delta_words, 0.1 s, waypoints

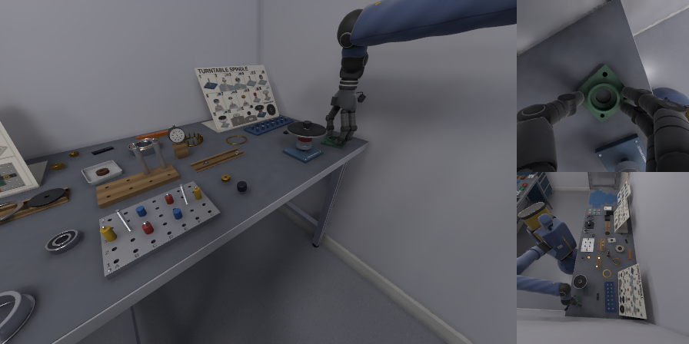R 323 281 681, 1 100 -2, 18 -2 -98, 64, tips 0 -44 177, 15 42 178, -15 42 178. Base. Head -3 34. Camera 315, 0 56 83, 100 0 0

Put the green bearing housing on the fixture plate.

R left 1 near 1 tipaway 0 close 6t500503500i500497499m500497500 B500500499
